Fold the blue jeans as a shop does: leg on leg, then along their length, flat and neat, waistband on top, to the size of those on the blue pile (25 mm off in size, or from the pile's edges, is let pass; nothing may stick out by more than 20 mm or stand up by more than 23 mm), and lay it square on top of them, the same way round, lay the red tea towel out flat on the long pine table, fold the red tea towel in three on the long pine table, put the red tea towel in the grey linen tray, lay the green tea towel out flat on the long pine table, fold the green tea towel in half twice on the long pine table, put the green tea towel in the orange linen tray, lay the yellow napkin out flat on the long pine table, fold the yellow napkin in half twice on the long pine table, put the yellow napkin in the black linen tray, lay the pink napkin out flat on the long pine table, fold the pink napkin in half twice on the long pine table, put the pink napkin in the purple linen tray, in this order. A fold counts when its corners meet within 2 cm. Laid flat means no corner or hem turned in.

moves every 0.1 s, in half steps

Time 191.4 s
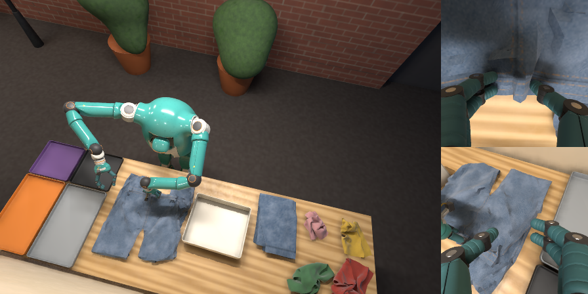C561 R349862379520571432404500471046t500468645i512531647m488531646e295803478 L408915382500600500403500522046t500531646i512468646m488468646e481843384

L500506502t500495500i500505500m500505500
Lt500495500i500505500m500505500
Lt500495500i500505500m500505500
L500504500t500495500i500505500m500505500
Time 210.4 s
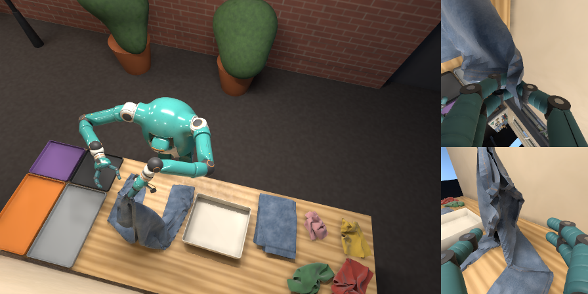C561 R361836375548519414413500451095t500443645i512556647m488556647e295847486 L406795340439565454485434427000t500507644i512491646m488495646e500800384

R495474481508484506500e485428479
R496462476508480508500e490432467
R495460470510478508500i500501500m500501500e499458453
R496456468511476510500
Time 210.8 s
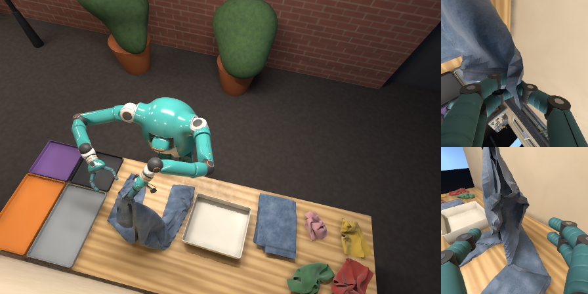C561 R360828369559528424421498439098t500442645i512557647m488557647e293835479 L406795340439565454485434427000t500507644i512491646m488495646e500800384

R498456467511474510500
R498460467511474510500
R497460470511476510500
R499460469511476510500
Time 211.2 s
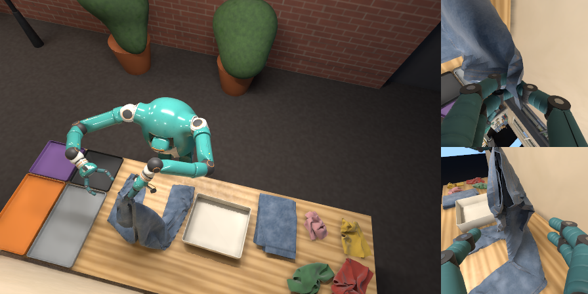C561 R360819363569538439434498424098t500442645i512557647m488557647e297833463 L406795340439565454485434427000t500507644i512491646m488495646e500800384

R499460471510478508500
R500466473508480508500
R499472478506482507500
R498478484505488505500
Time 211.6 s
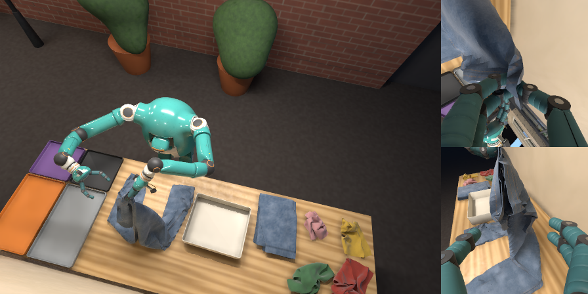C561 R360812358576545452447500415098t500442645i512557647m488557647e303828448 L406795340439565454485434427000t500507644i512491646m488495646e500800384

R500484490505494503500
hold
R500498500500498502500
hold
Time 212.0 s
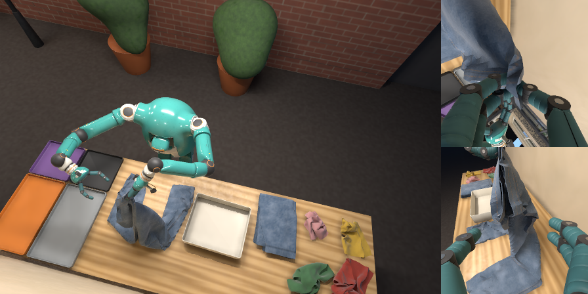C561 R360811357576547455449500414098t500442645i512557647m488557647e305825445 L406795340439565454485434427000t500507644i512491646m488495646e500800384

hold
R500500500
hold
Rt500506500i500495500m500495500
R508500498t500509500
R516502498501498504500t500508501i500494501m500494501
